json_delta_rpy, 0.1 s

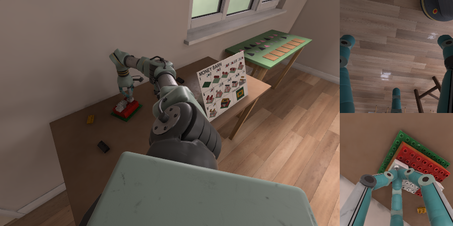R 424 -675 843, 0 0 -100, 28 96 0, 0, tips 0 -5 146, 7 6 146, -7 6 146. L 51 607 1085, 0 0 -100, 0 -100 0, 142, tips 0 82 147, 71 -41 147, -71 -41 147. Base. Head -78 47. Camera 40 -78 1403, 14 -66 -73, -98 -21 0

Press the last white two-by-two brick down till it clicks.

{"right": {"thumb": {"thumb_x": 0.0, "thumb_y": -1.2, "thumb_z": -0.4}}, "left": {"position": {"x": -0.4, "y": 0.1, "z": -0.1}}}
